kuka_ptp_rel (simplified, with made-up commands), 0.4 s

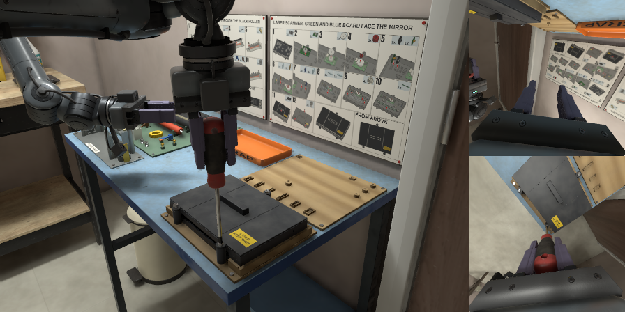R joints -27 20 -27 124 67 -93 82, 219 -238 184, 0 0 -100, 89 -45 0, 31. L joints 7 33 -90 76 52 27 40, 317 53 162, 70 -71 0, 71 70 0, 44. Torso joints 728. Base. Camera -34 -605 385, 56 72 -41, 78 -63 -3

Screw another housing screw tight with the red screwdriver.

R: PTP_REL {A1 0.54, A2 0.29, A3 -0.73, A4 -0.39, A5 2.09, A6 0.05, A7 8.61}
R: GRIP(0.1)
L: PTP_REL {A1 -0.07, A2 -0.17, A3 0.08, A4 -0.36, A5 0.03, A6 0.16, A7 0.12}
SET_torso({t1 1.2})
